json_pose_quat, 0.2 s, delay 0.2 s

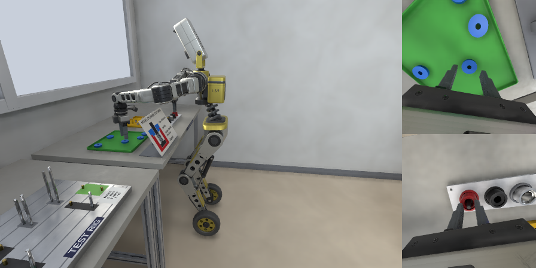R 276 -176 60, 0 0 -100, -9 100 0, 26. L 415 400 49, 0 0 -100, -70 71 0, 52. Base. Camera -151 1414 449, 12 -93 -34, -99 -13 0
{"right": {"position": [0.276, -0.176, 0.060], "rotation": [0.001, 0.044, -0.999, 0.000], "gripper": 0.026}, "left": {"position": [0.415, 0.400, 0.049], "rotation": [0.000, 0.381, -0.925, 0.000], "gripper": 0.052}, "base": [0.000, 0.000, 0.000]}

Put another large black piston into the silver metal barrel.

{"right": {"position": [0.276, -0.176, 0.070]}}
